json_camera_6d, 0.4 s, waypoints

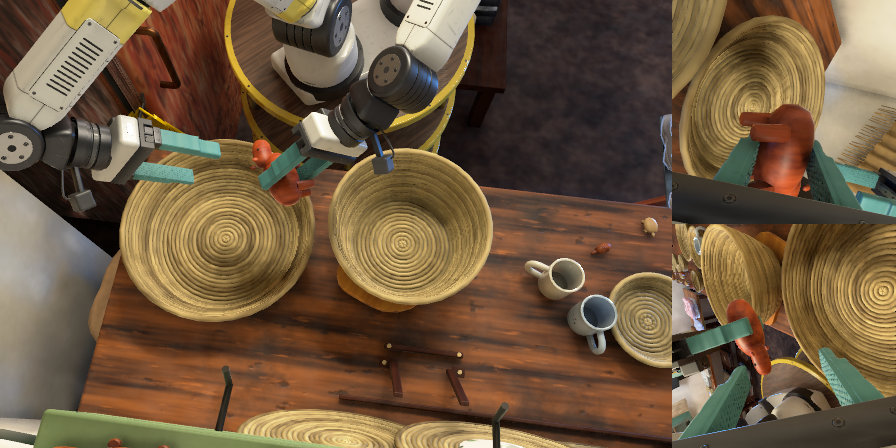R -215 -94 871, 75 8 66, -63 40 67, 76. L -91 -68 903, -70 49 52, -61 -4 -79, 46. Camera 1022, 0 -35 -93
{"right": {"position": [-0.215, -0.094, 0.871], "rotation": [0.212, 0.915, -0.345, -0.632, 0.397, 0.665], "gripper": 0.076}, "left": {"position": [-0.091, -0.068, 0.903], "rotation": [0.365, 0.871, -0.330, -0.614, -0.041, -0.788], "gripper": 0.046}}

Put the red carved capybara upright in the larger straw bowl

{"right": {"position": [-0.190, -0.092, 0.863], "rotation": [0.332, 0.880, -0.338, -0.545, 0.472, 0.693], "gripper": 0.076}, "left": {"position": [-0.129, -0.071, 0.901], "rotation": [0.337, 0.881, -0.333, -0.554, -0.100, -0.826], "gripper": 0.038}}
